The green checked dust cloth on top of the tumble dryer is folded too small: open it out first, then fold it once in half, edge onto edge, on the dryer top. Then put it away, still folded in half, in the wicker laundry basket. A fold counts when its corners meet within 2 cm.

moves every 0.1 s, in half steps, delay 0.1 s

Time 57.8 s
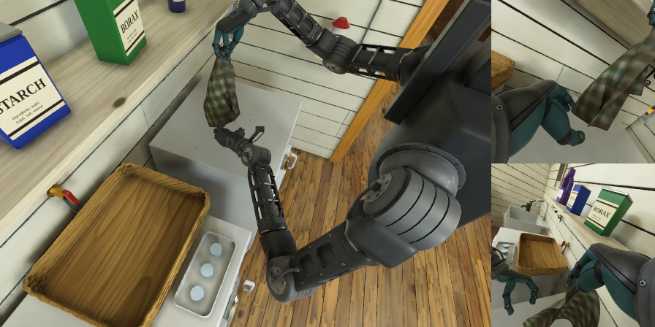C553 R503612444491596474416479450000t506551620i521547624m505565626r488550621e603613463 L508670420512547588599500486051t515486624i521420625m504420625r488419622e549657287

L514498550
L518496565i500505500r500505500
L516496559t500496500i500505500m500504500r500505500
L513498546i500505500m500504500r500505500e502500546
L510498537t500497500i500505500m500504500r500505500
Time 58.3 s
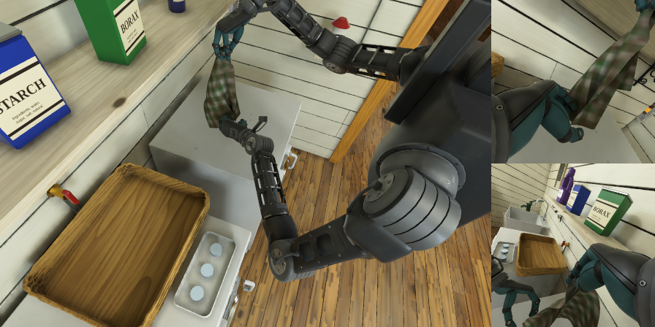C553 R503612444491596474416479450000t506551620i521547624m505565626r488550621e603613463 L512669433512547588599500486037t515479624i521428625m504427625r488427622e551659300

L505500526t500497500i500505500m500504500r500505500
L504500517t500497500i500505500m500504500r500505500
Lt499497500i500505500m500504500r500505500
Lt499497500i500505500m500504500r500505500
L500500500t500497500i500505500m500504500r500505500
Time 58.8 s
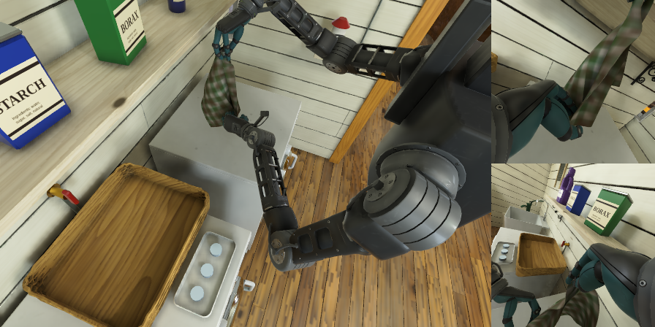C553 R503612444491596474416479450000t506551620i521547624m505565626r488550621e603613463 L513669437512547588599500486026t515475624i521436625m504433625r488435622e552658304

Lt500496500i500505500m500504500r500505500
Lt500496500i500505500m500504500r500505500
Lt500496500i500505500m500504500r500505500
Lt500496500i500505500m500504500r500506500
Lt500496500i500505500m500504500r500506500
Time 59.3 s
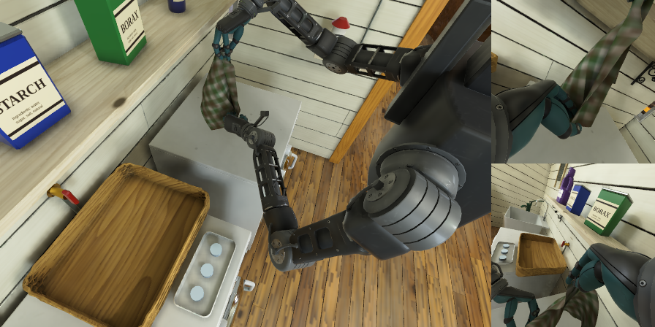C553 R503612444491596474416479450000t506551620i521547624m505565626r488550621e603613463 L513669437512547588599500486013t515470624i521443626m504439625r488443622e552659304

Lt500496500i500506500m500504500r500506500
Lt500496500i500506499m500505500r500506500
Lt500496500i500506499m500505500r500506500
Lt500496500i500505499m500505500
Lt500495500m500505500
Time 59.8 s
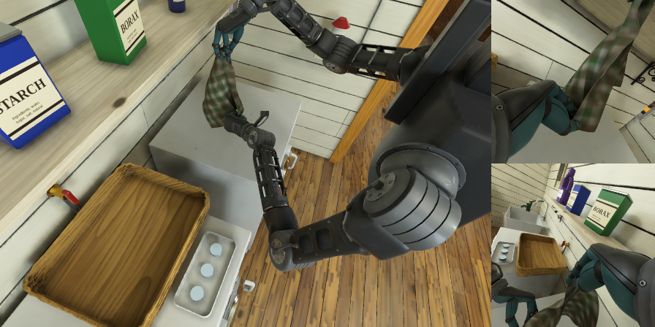C553 R503612444491596474416479450000t506551620i521547624m505565626r488550621e603613463 L513669437512547588599500486001t515465624i521450625m504446625r487452622e552659304

Lt500494500m500505500
Lt500493500m500505500
Lt500491498i499505499m500502499
Lt502477491i498514494m500507496
Lt504465483i497521490m501511494
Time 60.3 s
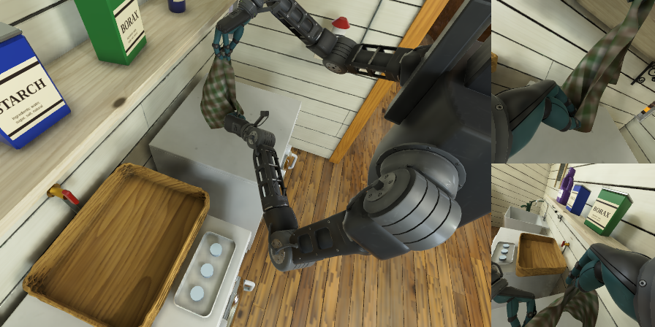C553 R503612444491596474416479450000t506551620i521547624m505565626r488550621e603613463 L513669437512547588599500486000t515462625i521450625m504449626r488453622e552659304

Lt505463480i498523488m501512493
Lt505465481
hold
Lm503511494
Lt505466482
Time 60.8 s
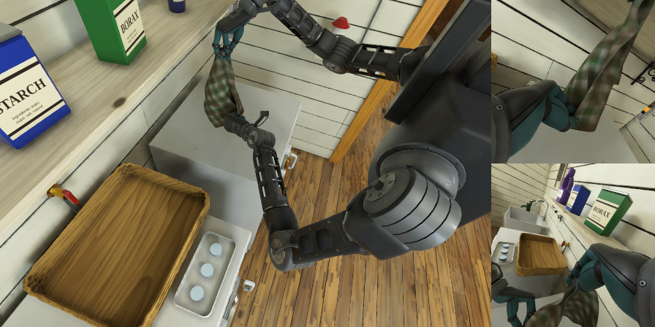C553 R503612444491596474416479450000t506551620i521547624m505565626r488550621e603613463 L513669437512547588599500486000t514459624i521452625m502450625r488453622e552658304

hold
hold
hold
hold
hold
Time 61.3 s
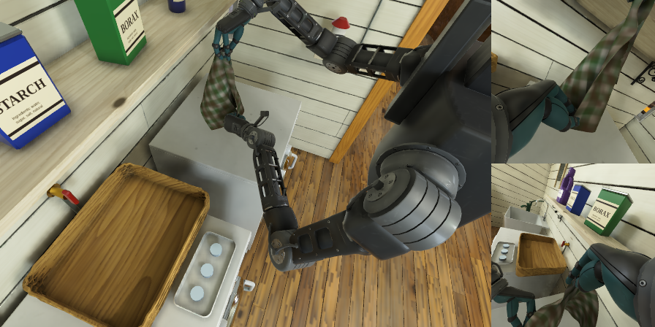C553 R503612444491596474416479450000t506551620i521547624m505565626r488550621e603613463 L513669437512547588599500486000t514459624i521452625m502450625r488453622e552658304

hold
hold
hold
hold
hold
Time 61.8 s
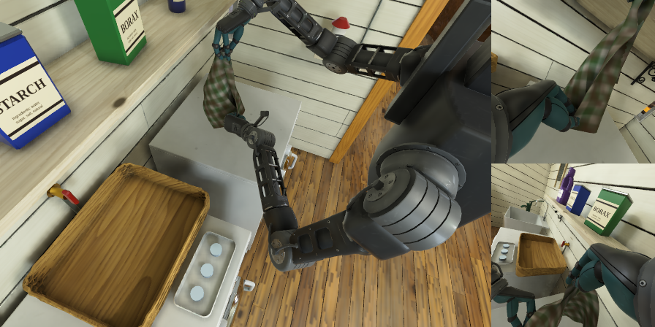C553 R503612444491596474416479450000t506551620i521547624m505565626r488550621e603613463 L513669437512547588599500486000t514459624i521452625m502450625r488453622e552658304

hold
hold
hold
hold
hold
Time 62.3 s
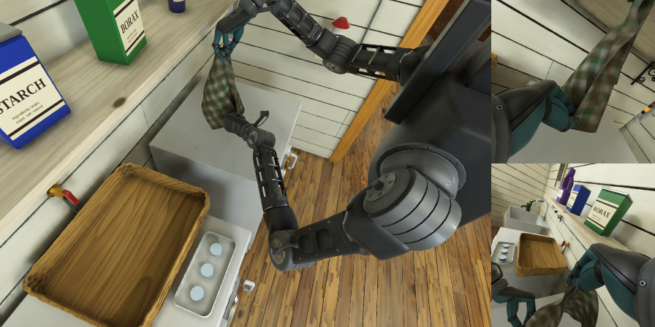C553 R503612444491596474416479450000t506551620i521547624m505565626r488550621e603613463 L513669437512547588599500486000t514459624i521452625m502450625r488453622e552658304

hold
hold
hold
hold
hold
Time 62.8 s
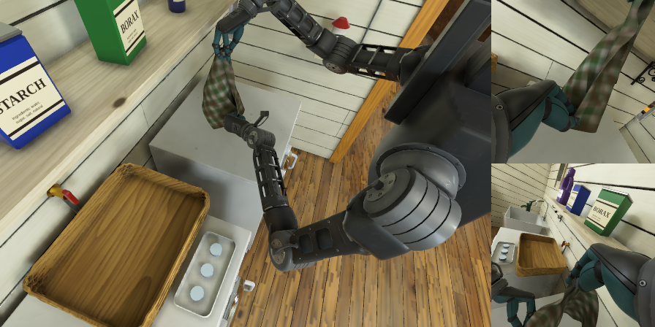C553 R503612444491596474416479450000t506551620i521547624m505565626r488550621e603613463 L513669437512547588599500486000t514459624i521452625m502450625r488453622e552658304

hold
hold
hold
hold
hold
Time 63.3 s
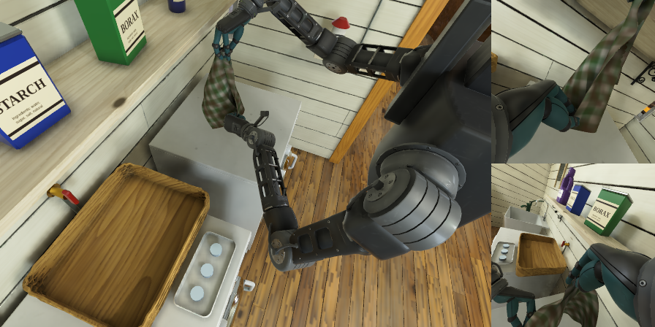C553 R503612444491596474416479450000t506551620i521547624m505565626r488550621e603613463 L513669437512547588599500486000t514459624i521452625m502450625r488453622e552658304

hold
hold
hold
hold
hold
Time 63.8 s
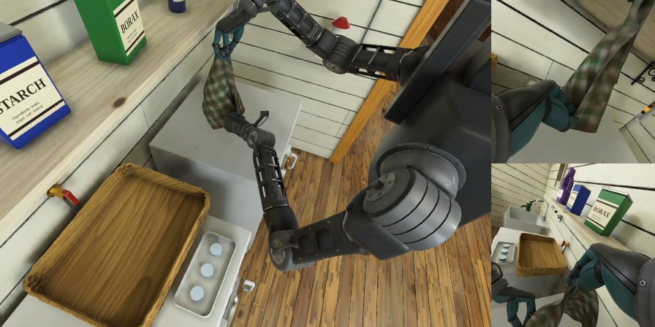C553 R503612444491596474416479450000t506551620i521547624m505565626r488550621e603613463 L513669437512547588599500486000t514459624i521452625m502450625r488453622e552658304

hold
hold
hold
hold
hold
